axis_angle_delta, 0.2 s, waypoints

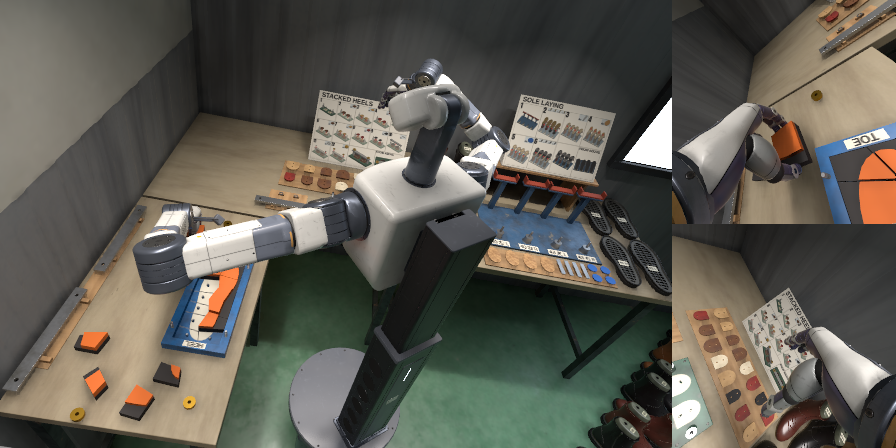R 538 -317 377, 0 0 -100, 100 0 0, 96, tips 15 -12 123, 21 106 124, 4 106 125, -13 107 122, -28 104 102. L 472 418 94, 9 -3 -100, -91 41 -9, 60, tips 16 -9 124, 24 -85 125, 6 -83 125, -10 -43 56, -22 -41 51. Camera -471 631 1066, 57 -46 -68, -50 -85 16

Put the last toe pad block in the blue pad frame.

right position: 0.0 0.0 0.1
left position: -2.8 0.2 0.0; rotation: 0.01 0.00 -1.00 17.9; gripper: 4.6; thumb: 0.0 -1.8 -0.1; index: -0.1 0.9 0.0; middle: 0.0 0.8 -0.1; ring: 0.0 0.0 0.0; little: 0.1 0.1 0.1
